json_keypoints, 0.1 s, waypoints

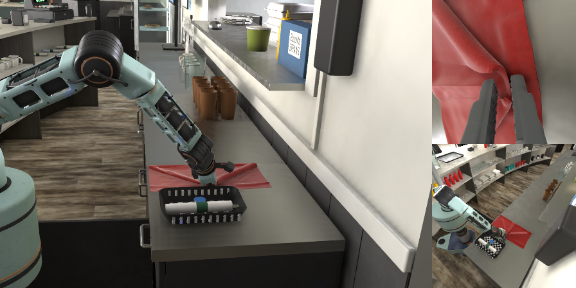R 591 -392 6, 63 16 -76, -56 -58 -58, 13. Camera -525 -1164 642, 77 53 -34, 58 -81 4
{"arm": {"points": [516.0, -410.8, 97.7, 600.7, -382.1, 15.9, 581.9, -401.6, -3.6]}}

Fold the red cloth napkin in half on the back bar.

{"arm": {"points": [515.7, -410.5, 99.3, 600.2, -382.1, 17.0, 579.8, -403.1, -3.5]}}
